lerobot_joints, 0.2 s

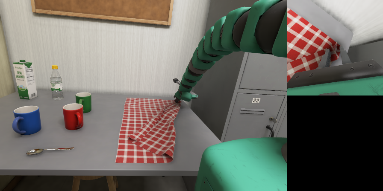R joints -9 29 8 10 9 4 119, 902 -40 28, 67 -4 -74, 51 -69 51, 30. Torso joints 341. Camera -80 302 362, 95 -9 -31, -7 -99 8
{"j1.pos": -8.8, "j2.pos": 29.1, "j3.pos": 8.1, "j4.pos": 9.7, "j5.pos": 9.1, "j6.pos": 3.9, "j7.pos": 118.9, "grip.pos": 28, "t1.pos": 341.2}

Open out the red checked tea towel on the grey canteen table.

{"j1.pos": -9.8, "j2.pos": 28.5, "j3.pos": 8.8, "j4.pos": 10.0, "j5.pos": 8.3, "j6.pos": 4.1, "j7.pos": 118.9, "grip.pos": 30, "t1.pos": 341.1}
